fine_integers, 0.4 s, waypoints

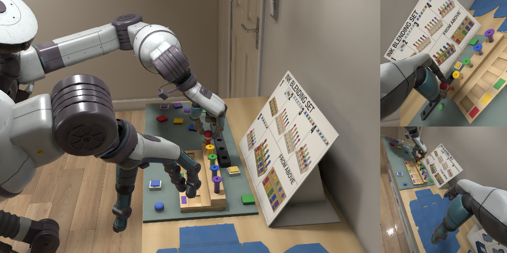R 499 -636 291, 0 0 -100, 87 50 0, 119, tips 21 -14 152, 30 130 154, 6 130 155. L 734 -110 112, 3 21 -98, -90 43 6, 11, tips 14 -35 153, 25 -77 155, 9 -56 79. Base. Camera 443 -1235 763, 18 86 -48, 98 -22 -3
49879,-63648,29102,15724,27193,-22,11900,2134,-1354,15192,2992,12962,15359,576,13027,15451,73441,-11012,11200,-15937,25354,2409,1103,1358,-3479,15257,2461,-7664,15512,875,-5580,7864,0,0,0

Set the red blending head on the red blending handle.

49900,-63655,29081,15725,27194,-25,11900,2126,-1344,15195,2996,12954,15362,572,13023,15453,73435,-11006,11034,-15936,25358,2422,1953,1666,-2830,15251,2297,-8603,15508,875,-5480,8164,-1,7,0
